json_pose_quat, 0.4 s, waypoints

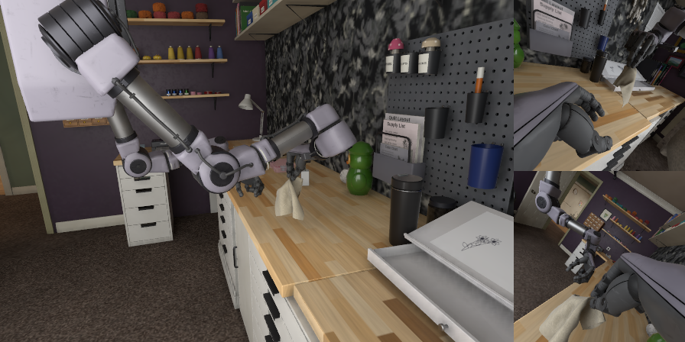R 541 -50 233, -4 43 -90, -12 89 43, 0, tips 15 37 125, 21 50 125, 5 49 125, -12 42 59, -27 39 53. L 464 125 134, -30 -76 -58, -92 40 -5, 36, tips 15 -21 125, 23 -72 125, 5 -72 125, -11 -40 66, -27 -37 59. Base. Camera 76 -855 495, 38 89 -26, 91 -40 -4
{"right": {"position": [0.541, -0.050, 0.233], "rotation": [0.005, 0.061, -0.973, -0.223], "gripper": 0.000, "thumb": [0.015, 0.037, 0.125], "index": [0.021, 0.050, 0.125], "middle": [0.005, 0.049, 0.125], "ring": [-0.012, 0.042, 0.059], "little": [-0.027, 0.039, 0.053]}, "left": {"position": [0.464, 0.125, 0.134], "rotation": [0.369, 0.478, -0.750, 0.269], "gripper": 0.036, "thumb": [0.015, -0.021, 0.125], "index": [0.023, -0.072, 0.125], "middle": [0.005, -0.072, 0.125], "ring": [-0.011, -0.040, 0.066], "little": [-0.027, -0.037, 0.059]}, "base": [0.000, 0.000, 0.000]}

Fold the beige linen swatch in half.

{"right": {"position": [0.561, -0.053, 0.248], "rotation": [0.004, 0.058, -0.974, -0.220], "thumb": [0.016, 0.047, 0.123], "index": [0.021, 0.044, 0.124], "middle": [0.005, 0.047, 0.124], "ring": [-0.011, 0.041, 0.059]}, "left": {"position": [0.501, 0.087, 0.134], "rotation": [0.467, 0.506, -0.662, 0.297], "little": [-0.027, -0.037, 0.060]}, "base": [0.000, 0.000, 0.001]}
